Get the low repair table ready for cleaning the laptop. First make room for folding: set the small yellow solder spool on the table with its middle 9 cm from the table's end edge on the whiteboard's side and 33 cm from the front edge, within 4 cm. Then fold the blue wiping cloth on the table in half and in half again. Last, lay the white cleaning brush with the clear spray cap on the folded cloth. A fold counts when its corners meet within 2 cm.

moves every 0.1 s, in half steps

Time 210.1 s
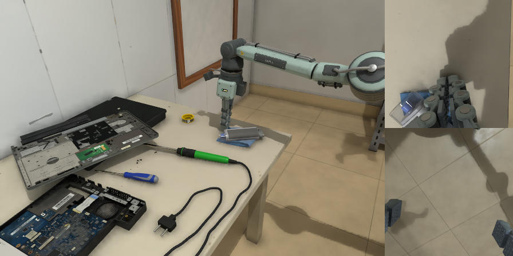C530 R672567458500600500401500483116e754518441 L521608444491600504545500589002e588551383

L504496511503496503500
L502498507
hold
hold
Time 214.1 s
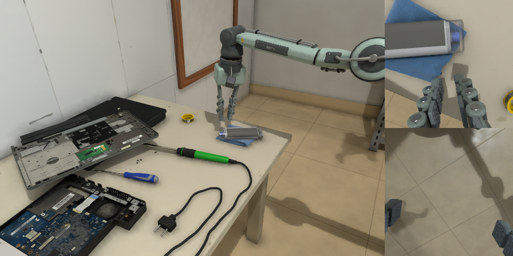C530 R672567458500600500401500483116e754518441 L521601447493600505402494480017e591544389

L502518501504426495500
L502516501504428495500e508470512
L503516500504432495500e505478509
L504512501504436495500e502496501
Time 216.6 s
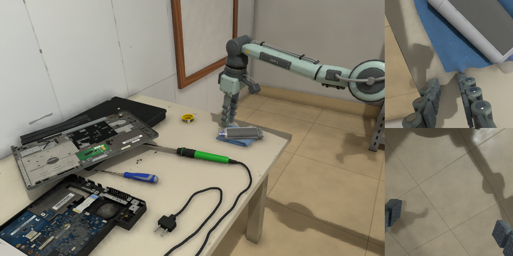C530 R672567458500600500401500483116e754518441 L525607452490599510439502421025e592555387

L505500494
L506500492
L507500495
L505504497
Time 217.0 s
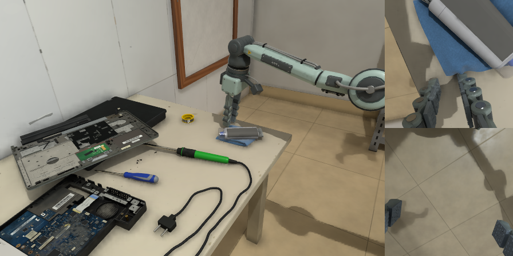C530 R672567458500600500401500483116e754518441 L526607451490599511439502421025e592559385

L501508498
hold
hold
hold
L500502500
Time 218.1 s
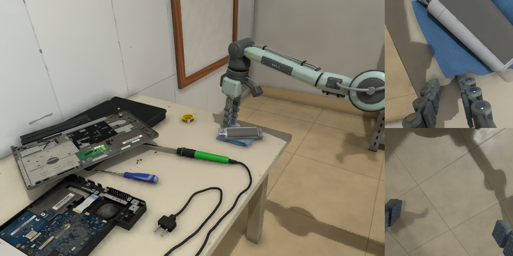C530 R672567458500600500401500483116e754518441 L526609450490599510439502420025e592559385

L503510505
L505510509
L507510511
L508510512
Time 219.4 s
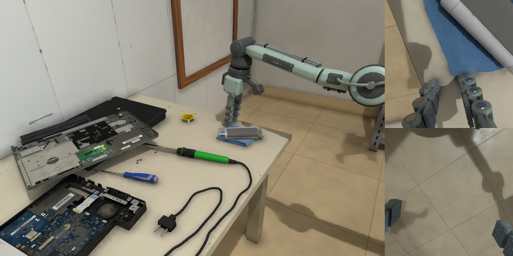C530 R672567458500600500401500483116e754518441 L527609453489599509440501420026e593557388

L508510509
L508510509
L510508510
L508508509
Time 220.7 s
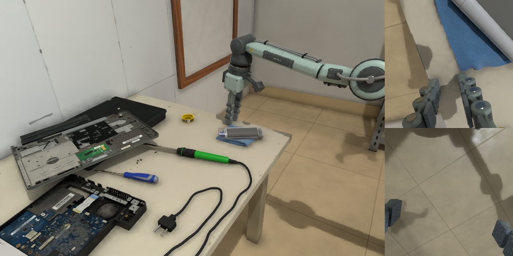C530 R672567458500600500401500483116e754518441 L528607456490599510439502421025e594555390

L488478493
L488478493499506502500
L489478494499516502500
L492480494497532503500
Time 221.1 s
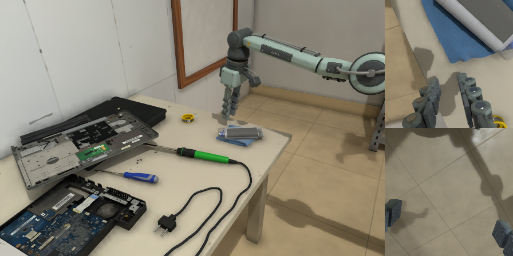C530 R672567458500600500401500483116e754518441 L525602454490599510433501426025e593551389

L495484493495544506500
L495490496494554508500
L495492496491562508500
L498490496492566509500
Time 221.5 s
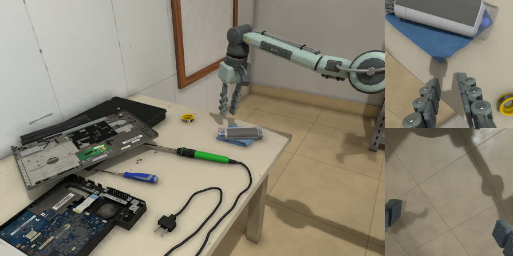C530 R672567458500600500401500483116e754518441 L525600453489599510408493462025e592550389

L498490496494566508500
L497494495491566508500
L498490496492566509500
L498492496494566508500
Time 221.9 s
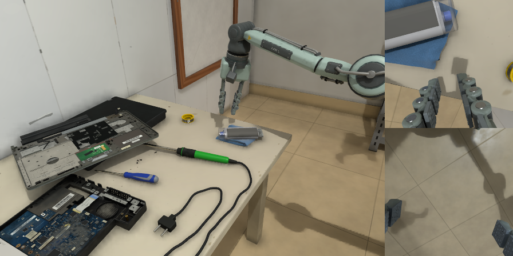C530 R672567458500600500401500483116e754518441 L524598452487599510401487505025e591552386

L497492497492566507540
L497494497491566508500
L498494496491566508500
L498496496491568508500
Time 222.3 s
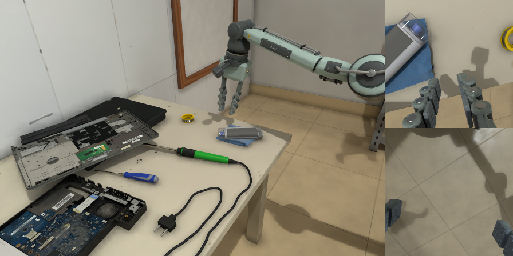C530 R672567458500600500401500483116e754518441 L524597451487599510421483559027e590552385

L497494497492568507500
L495496496492568507500
L498496496491566508500
L498494496491566508500
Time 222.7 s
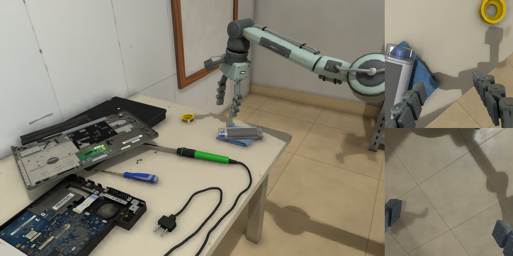C530 R672567458500600500401500483116e754518441 L523596451486598511461485591065e588551383

L497494497492568507500
L495496496492568507500
L498496496492562507500
L500498497493538505500
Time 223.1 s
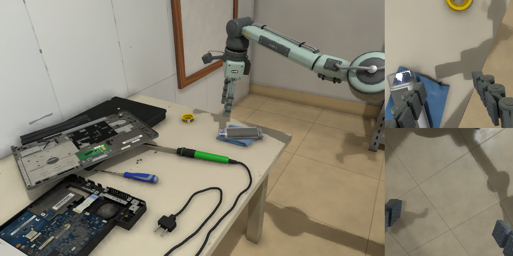C530 R672567458500600500401500483116e754518441 L522594450487599511508490599065e587550382

hold
L500500500500502500500
hold
hold
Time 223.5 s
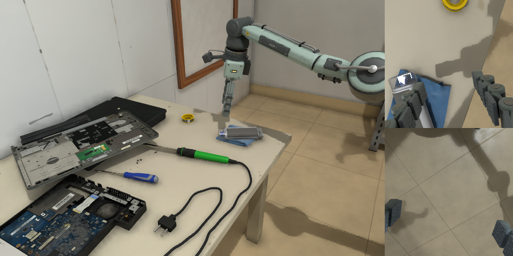C530 R672567458500600500401500483116e754518441 L522594450487599511510491599065e587550382

L507512495496512499460
L512522489494524498460
L513526487494528498460
L513524487494526498500
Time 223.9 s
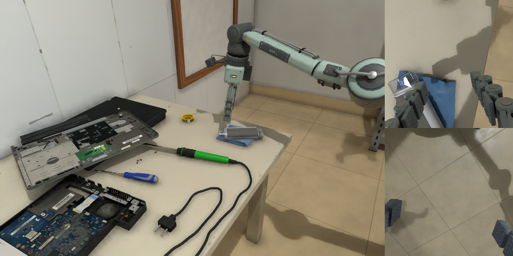C530 R672567458500600500401500483116e754518441 L525599448489599509527494596056e587553380

L512524489491524498460
L510524490494522498468
L508524493497516497500
L504524495497508500500
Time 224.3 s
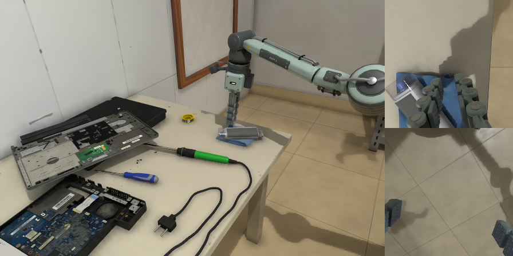C530 R672567458500600500401500483116e754518441 L527604446492599506540498592018e587555378

L504524498497504500500
L501522498
L500512500
hold
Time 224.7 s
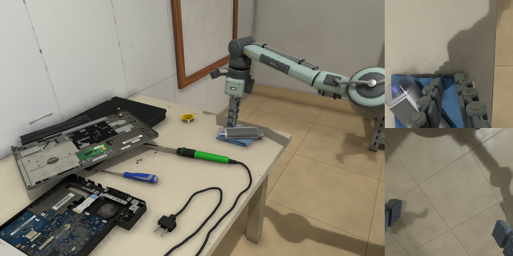C530 R672567458500600500401500483116e754518441 L527608446492600505541498591018e587557378

hold
L498500499500500500491
L498500499500500500491
L500500500500500500491
hold
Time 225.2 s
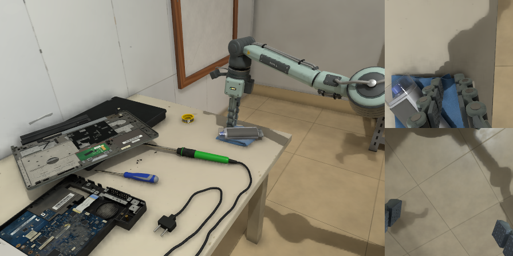C530 R672567458500600500401500483116e754518441 L527608446492600505541498591018e587557378

hold
L500500500500500500494
hold
hold
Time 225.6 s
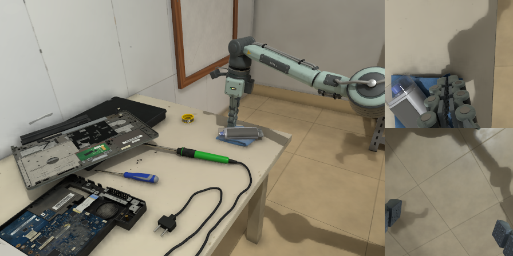C530 R672567458500600500401500483116e754518441 L527608446492600505541499591002e587557378

hold
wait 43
L504500498
L507498495
L507498495
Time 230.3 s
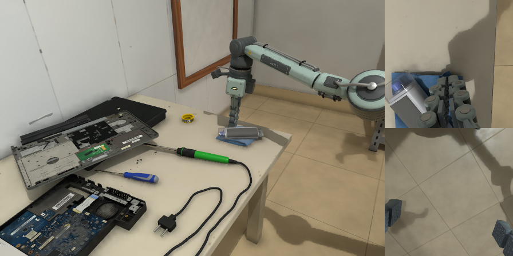C530 R672567458500600500401500483116e754518441 L528607445491599505541499591002e587558377

L507500495
L508500496501500498495
L508500493
L504500495500500500500
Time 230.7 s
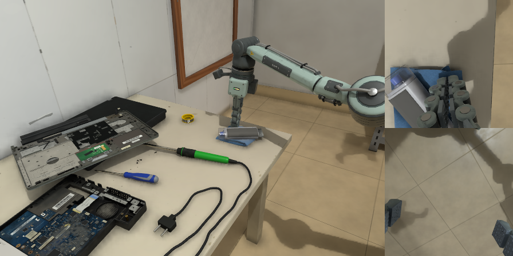C530 R672567458500600500401500483116e754518441 L529607444492599506541498591002e586560374

hold
hold
hold
hold
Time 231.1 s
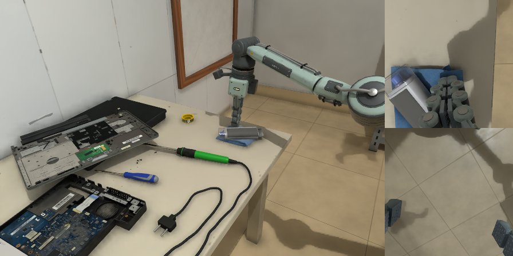C530 R672567458500600500401500483116e754518441 L529607444492600506541498591000e586560374

L497496503502510501500
L494492508502518501500
L492490509502520501500
L491492511503518503500
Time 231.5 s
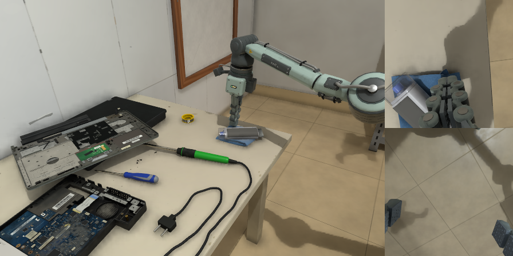C530 R672567458500600500401500483116e754518441 L528606445492599508552497585000e586559375

L489494514503512503500
L487498516502508501500
L486502517500504500500
L486504514
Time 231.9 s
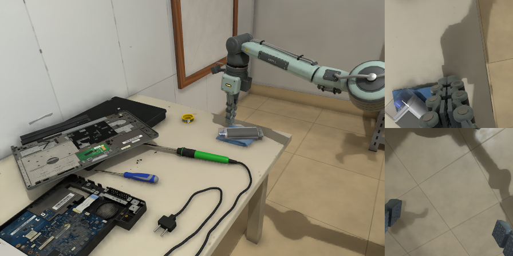C530 R672567458500600500401500483116e754518441 L525606449492599509557497582000e587554380

L491504511
L496506505
L496508502
L499508502
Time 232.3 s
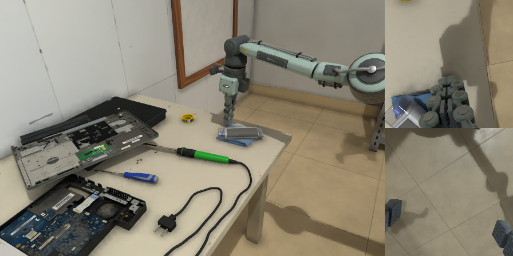C530 R672567458500600500401500483116e754518441 L524607450492599509557497582000e589552383

L502508501
L500508500
L498508499
L500508500
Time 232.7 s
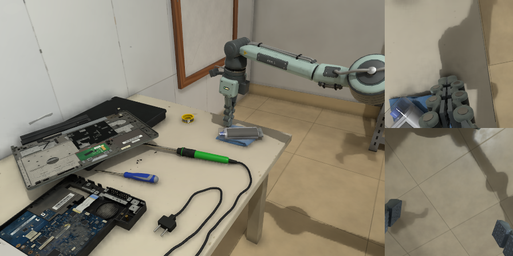C530 R672567458500600500401500483116e754518441 L524609450492599509557497582000e589552383

hold
hold
hold
L500502500
L500504500
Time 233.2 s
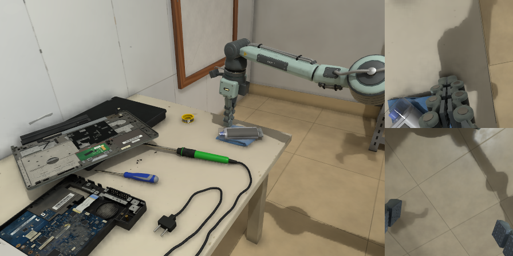C530 R672567458500600500401500483116e754518441 L524609450492599509556497582000e589553383

L500506500
L500506500
L500508500
hold
L502506501
L503506505500498500500
L505506507500496500500
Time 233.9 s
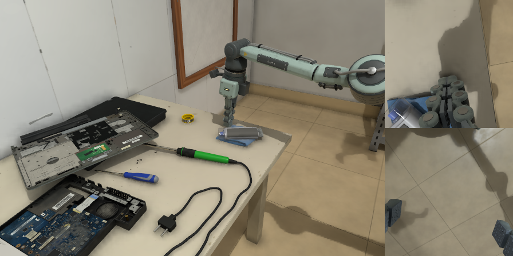C530 R672567458500600500401500483116e754518441 L524610450491599509556497583000e589552384

L507506508
L507506508500496500500
L505506509
L505506509500496500500
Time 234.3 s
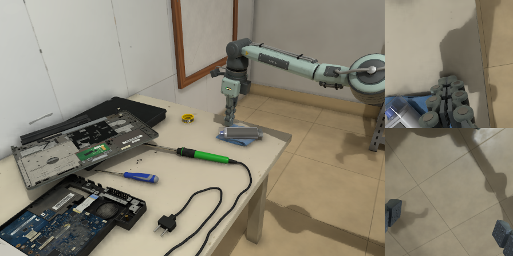C530 R672567458500600500401500483116e754518441 L525610452491599509554497584000e590552385

L505508509
L505508507
L503508503501498498500
L502508501
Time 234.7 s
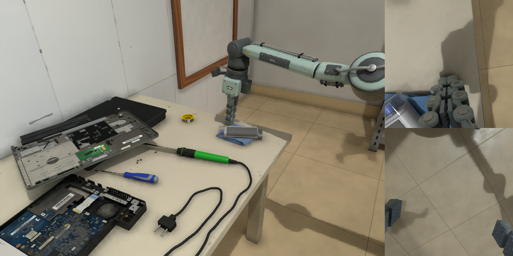C530 R672567458500600500401500483116e754518441 L526610453491599509552497585000e591552386

hold
hold
L500498500
L500494503
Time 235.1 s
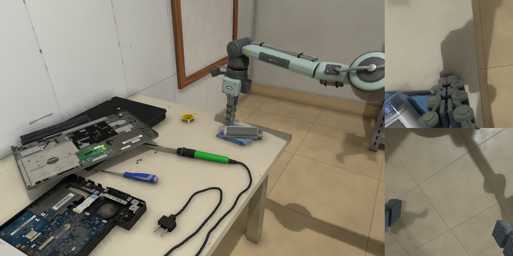C530 R672567458500600500401500483116e754518441 L526609453491599509552497585000e591552386

L499488502500498500500
L497482500500496500540
L498476499502490501540
L498470499503484503540
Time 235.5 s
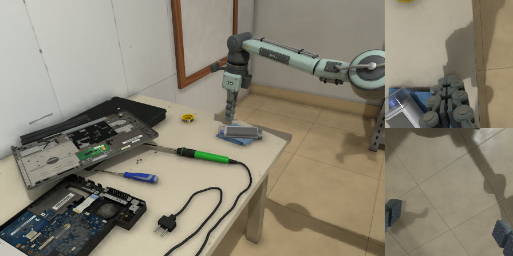C530 R672567458500600500401500483116e754518441 L526605453490599509547497588000e590551386

L498468496503480503540
L497466495503478503540
L498466496502478501540
L498468496502480501540
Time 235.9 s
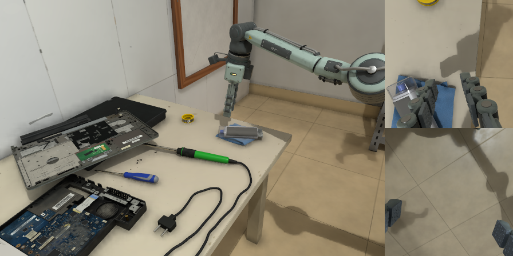C530 R672567458500600500401500483116e754518441 L525597452487599509532495595041e588551383

L498480499502488501532
L498494499
L500500500
hold
L501500496
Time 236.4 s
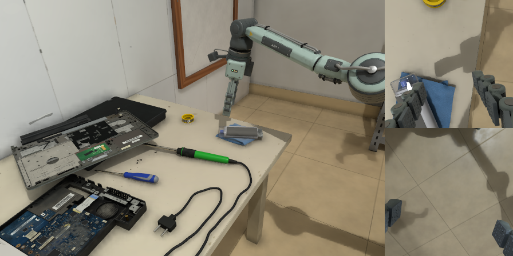C530 R672567458500600500401500483116e754518441 L525596452486599509529495596066e588551383

L509500476498496499500
L518500455496492499500
L521502445496490499497
L522502444497490497500
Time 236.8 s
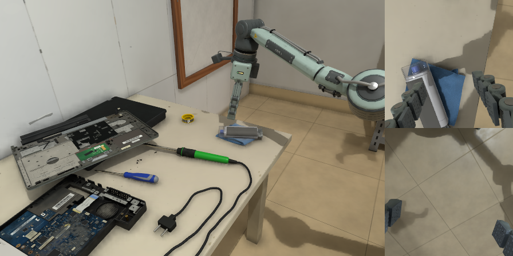C530 R672567458500600500401500483116e754518441 L528596444485599507524497597066e585558373

L522504448495492496500
L520508457494492498500
L514516470
L508522481497496497500
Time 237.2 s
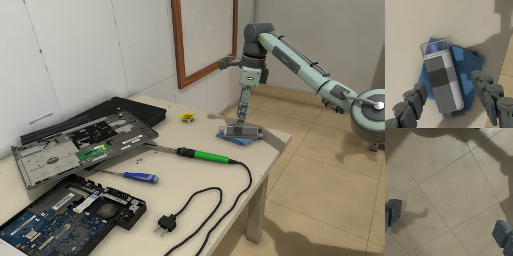C530 R672567458500600500401500483116e754518441 L532597435485599504519499598063e582562363

L503528490
L500532497
L500534500
L502530501
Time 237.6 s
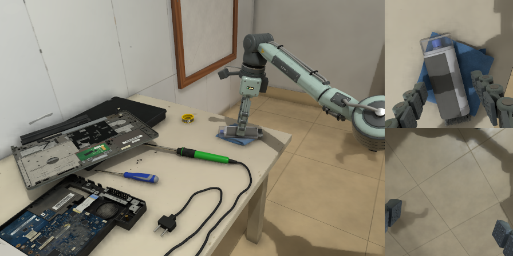C530 R672567458500600500401500483116e754518441 L532604433487599502518500598063e583565361

L500518500
hold
hold
L500500500500500500471
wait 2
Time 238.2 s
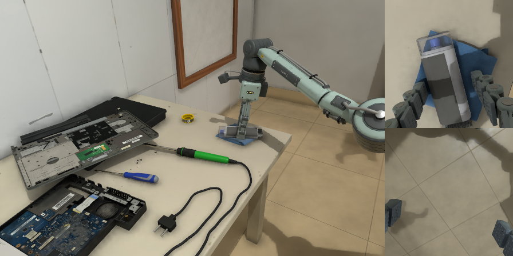C530 R672567458500600500401500483116e754518441 L533606433487599502518500598063e583566361

hold
hold
hold
hold
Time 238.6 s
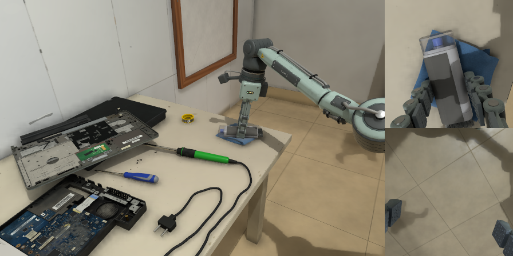C530 R672567458500600500401500483116e754518441 L533606433487599502518500598044e583566361

hold
hold
hold
L500488500
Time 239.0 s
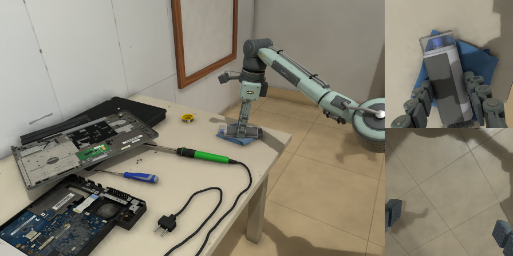C530 R672567458500600500401500483116e754518441 L533606433487599502518500598043e583566361

L500478500
L503476497502496501500
L505480494500488500500
L512484489500478500500
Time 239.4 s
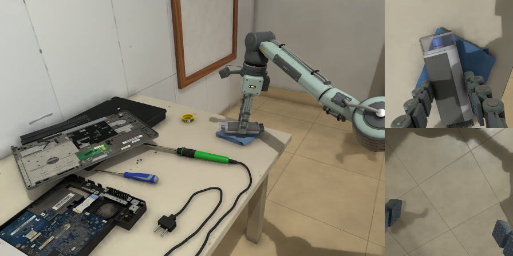C530 R672567458500600500401500483116e754518441 L533601432486599502511500599043e582565360

L517490485500468500500
L521496481500458500500
L522498479498454499500
L523498478498454499500
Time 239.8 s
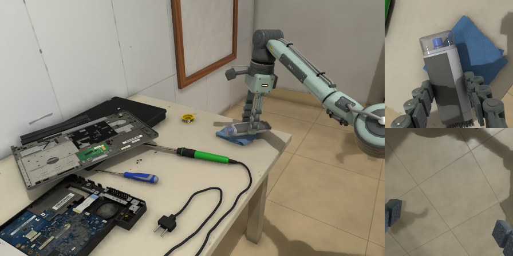C530 R672567458500600500401500483116e754518441 L538600428486599498480499598043e583567358

L525500479500454500500e495500481
L526504477500454500500e487488469
L526504475500456497500e485482467
L526506475500458497500e485478467
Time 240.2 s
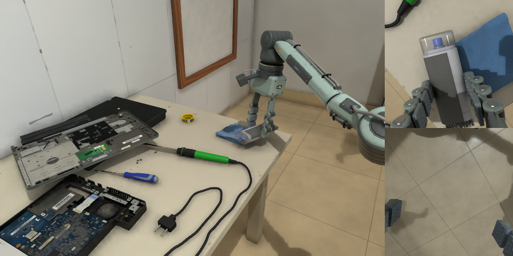C530 R672567458500600500401500483116e754518441 L543601424487599494451499587043e581566352

L527508476500460497500e486476466
L525510479500464500500e487476469
L521512481500468500500e489480476
L516514487500478497500e494488482
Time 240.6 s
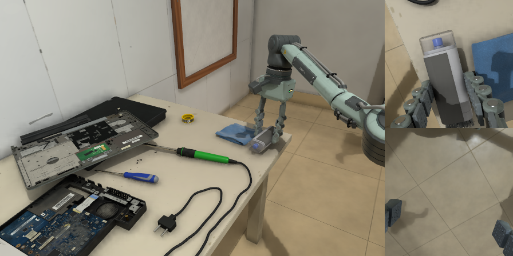C530 R672567458500600500401500483116e754518441 L549604419490599490428499569043e578561345

L509516492500488497500e496492489
L504518495500494500500e496492492
L501518498e498494493
L500510500e498496499
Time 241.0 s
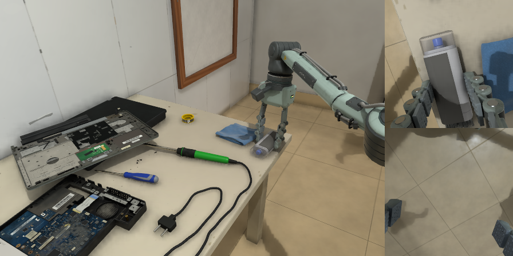C530 R672567458500600500401500483116e754518441 L550607418491599490425500566043e577559343

hold
hold
hold
L500500500500500500515
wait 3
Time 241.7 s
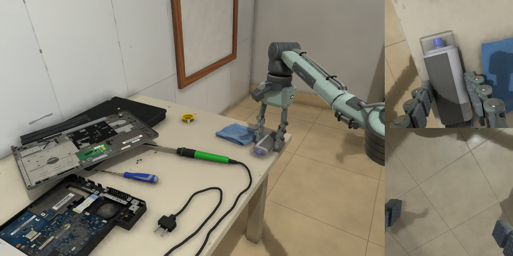C530 R672567458500600500401500483116e754518441 L550607418491599490425500566048e577559343

hold
hold
hold
hold
L500490500
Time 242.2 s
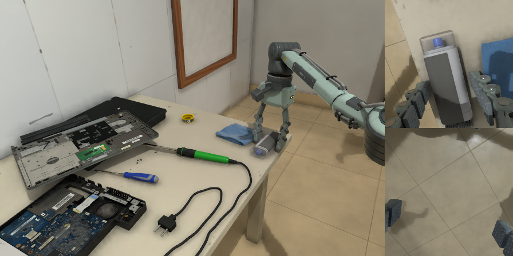C530 R672567458500600500401500483116e754518441 L550607418491599490425500566058e577559343

L500472500
L497460503502496501500
L492460507503490500500
L485468516506478499476e499492520
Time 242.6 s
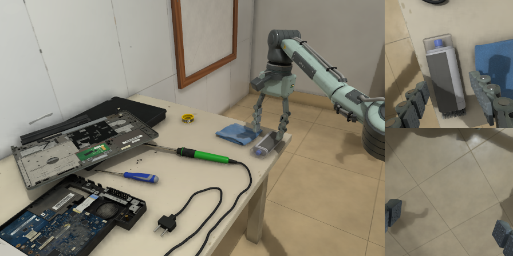C530 R672567458500600500401500483116e754518441 L548599419491599491421499562058e577557344

L477480525508466499500e502496530
L468488533511454499500
L460494540516444500500
L458496543517438501500
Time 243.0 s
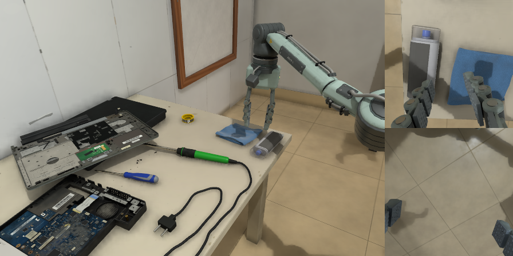C530 R672567458500600500401500483116e754518441 L541597427495600498404496529036e578558352

L460498543517438501500
L462504541514438501500
L461510538512436502500
L464514535510436503500
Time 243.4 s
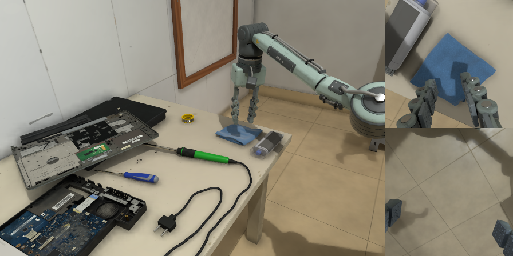C530 R672567458500600500401500483116e754518441 L533598435495600505402496480034e581559363

L467518535509436505500
L467520535506434505500
L467520535507434503500
L465518534507434503500
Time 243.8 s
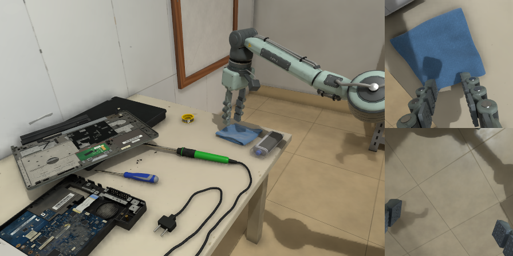C530 R672567458500600500401500483116e754518441 L525602443490599506423497436034e585557373

L465518534507434503500
L474514525505450504500
L487508513502476504500
hold
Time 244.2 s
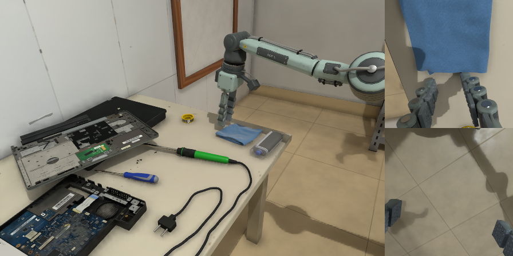C530 R672567458500600500401500483116e754518441 L521604447487599505445497416034e589551384

hold
hold
hold
L503504500500504500500
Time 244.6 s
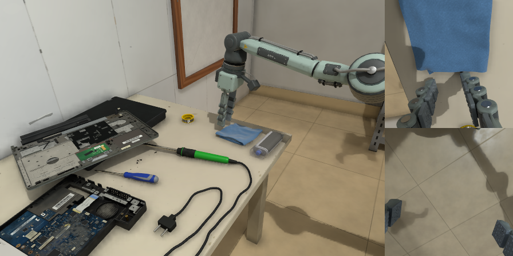C530 R672567458500600500401500483116e754518441 L521604447487599505445497417034e589551383

L504510501500506500500
L504512501500506500500
L504510501500506500500
L503510500
